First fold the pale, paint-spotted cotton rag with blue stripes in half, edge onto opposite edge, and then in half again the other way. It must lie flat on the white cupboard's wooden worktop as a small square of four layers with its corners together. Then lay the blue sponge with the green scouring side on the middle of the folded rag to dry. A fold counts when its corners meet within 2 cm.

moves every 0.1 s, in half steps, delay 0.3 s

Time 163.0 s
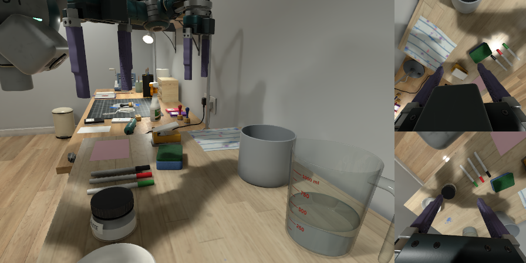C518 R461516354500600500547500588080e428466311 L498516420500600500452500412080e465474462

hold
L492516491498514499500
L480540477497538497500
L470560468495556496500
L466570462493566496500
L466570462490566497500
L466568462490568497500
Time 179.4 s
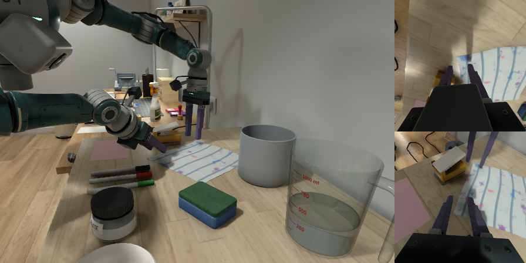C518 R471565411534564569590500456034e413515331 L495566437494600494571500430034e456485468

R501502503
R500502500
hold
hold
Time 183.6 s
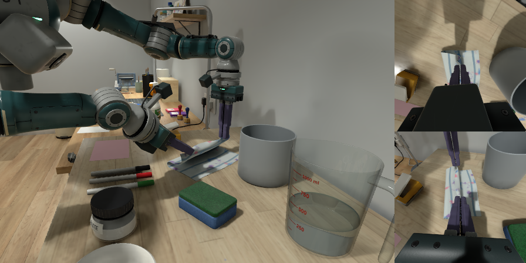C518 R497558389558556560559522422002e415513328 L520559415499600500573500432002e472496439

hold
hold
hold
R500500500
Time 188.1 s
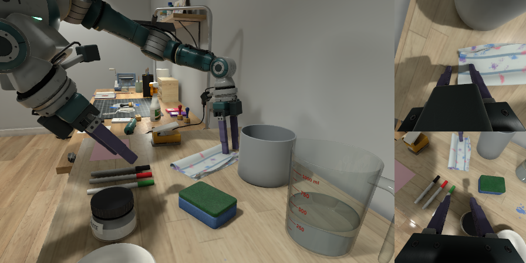C518 R466544355545577546572499431045e397505292 L524568420513598488433500426040e467495450

hold
L498506499501500498460
R498500499
hold
hold
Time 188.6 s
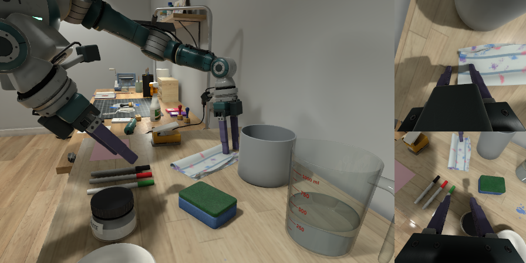C518 R466544355545577546572499431045e397505292 L524568420514598488433500426040e467495450

hold
hold
hold
hold
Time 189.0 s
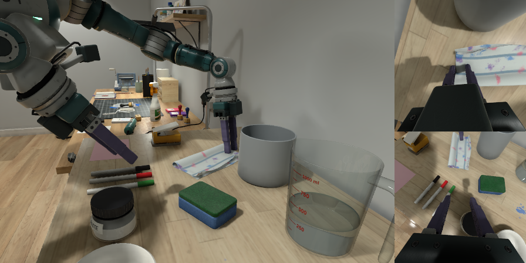C518 R466544355545577546572499431045e397505292 L524568420514598487433500426014e467495450

L496506499
hold
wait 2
L494474494503500499500
L485448487506500495500
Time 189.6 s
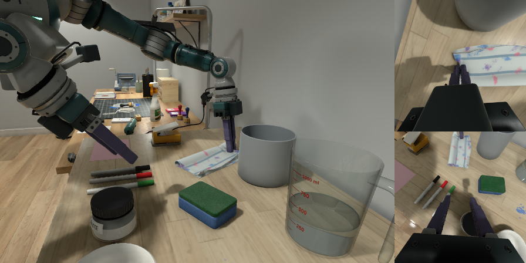C518 R466544355545577546572499431045e397505292 L525568420514598488433501426004e467495450

L474432475510502488500
L463438463512502487500
L456450453513502485500
L458464453511502487500
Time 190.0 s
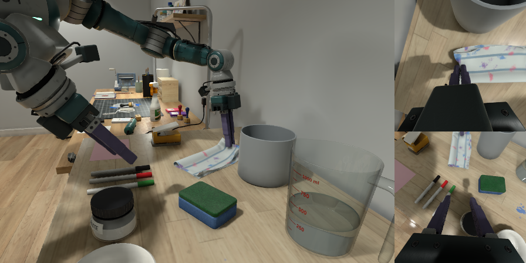C518 R466544355545577546572499431045e397506292 L522560417518598492433506426003e466492454

L472480468507502492500
L489494488503500497500
hold
hold
